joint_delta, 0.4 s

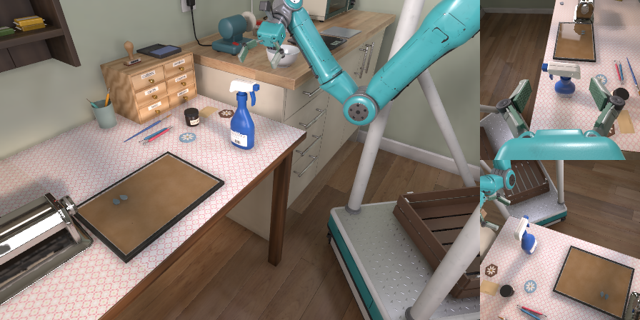R joints 41 22 116 69 -115 -47, 801 -175 259, 53 66 -54, 78 -62 0, 96. Camera 953 681 563, -9 -79 -60, -99 13 -2

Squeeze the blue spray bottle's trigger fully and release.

done
